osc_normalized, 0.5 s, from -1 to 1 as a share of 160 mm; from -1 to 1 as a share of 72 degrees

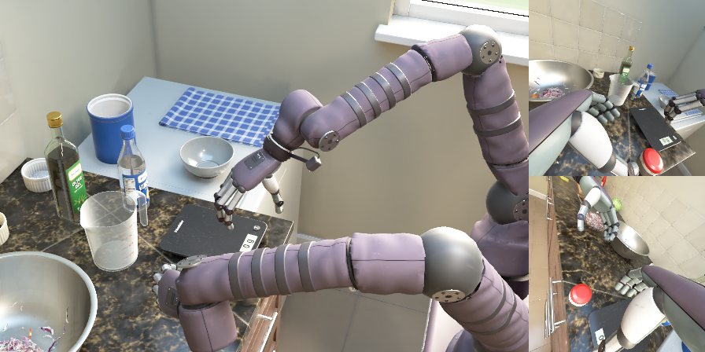R 583 29 1066, 0 0 -100, 73 69 0, 100, tips 15 -16 140, 21 100 141, 4 99 140, -12 100 136, -27 102 120. L 610 245 1080, -8 -77 -63, -100 8 3, 83, tips 15 7 140, 21 -91 141, 4 -92 141, -12 -92 136, -27 -95 121. Camera 263 1020 2008, 23 -75 -63, -95 -31 3

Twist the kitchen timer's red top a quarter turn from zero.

[-0.037, 0.361, -0.299, 0.002, 0.000, 0.130, -0.75, 0.000, 0.000, 0.000, 0.000, 0.000, 0.000, 0.000, 0.000, 0.000, 0.000, 0.000, 0.000, 0.000, 0.000, 0.000, 0.223, -0.041, -0.170, -0.272, 0.015, -0.015, -0.47, 0.000, 0.000, 0.000, 0.000, 0.000, 0.000, 0.000, 0.000, 0.000, 0.000, 0.000, 0.000, 0.000, 0.000, 0.000]
